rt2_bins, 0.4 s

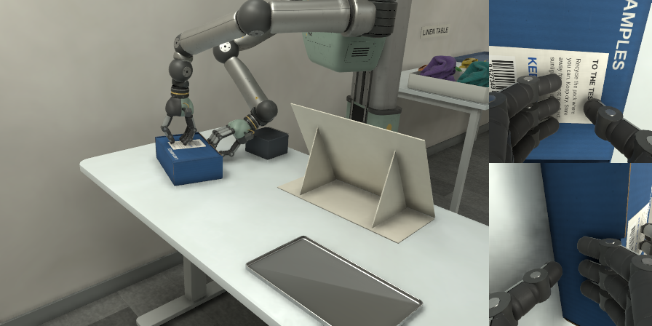R 486 -22 792, 83 8 -55, 54 5 84, 14, tips 0 -17 145, 23 15 147, 0 15 147, -23 16 146. L 614 -21 847, 7 0 -100, 99 8 7, 21, tips 0 21 145, 23 -17 146, 0 -17 146, -23 -17 146. Base. Camera 837 1413 1361, -28 -88 -38, -95 30 2

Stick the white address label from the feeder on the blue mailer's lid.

0 128 128 128 128 128 128 226 128 128 128 128 128 128 128 128 128 128 128 128 109 126 128 128 128 128 200 128 128 128 128 126 128 128 126 128 128 126 128 128 128 128
